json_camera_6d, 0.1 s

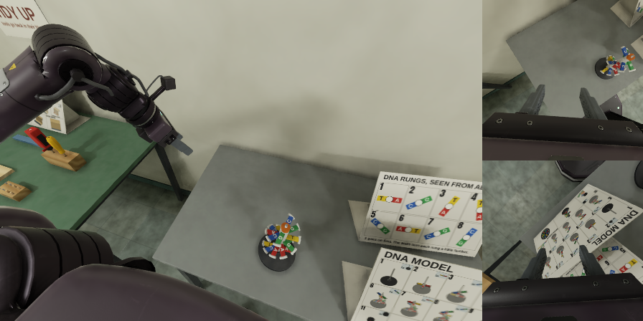R 547 257 295, 0 67 74, -61 -59 53, 56. L -163 -47 535, 38 42 83, 56 61 -56, 60. Base. Head 26 47. Camera 799, 0 -68 -73
{"right": {"position": [0.547, 0.257, 0.295], "rotation": [-0.796, 0.450, -0.404, -0.605, -0.590, 0.535], "gripper": 0.056}, "left": {"position": [-0.163, -0.047, 0.535], "rotation": [0.735, -0.678, 0.004, 0.561, 0.606, -0.563], "gripper": 0.060}, "base": [0.000, 0.000, 0.000], "head": [0.455, 0.820]}

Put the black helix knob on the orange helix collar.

{"right": {"position": [0.544, 0.259, 0.297], "rotation": [-0.827, 0.412, -0.383, -0.563, -0.602, 0.566], "gripper": 0.056}, "left": {"position": [-0.162, -0.047, 0.535], "rotation": [0.736, -0.677, 0.004, 0.561, 0.607, -0.563], "gripper": 0.060}, "base": [0.000, 0.000, 0.000], "head": [0.454, 0.820]}
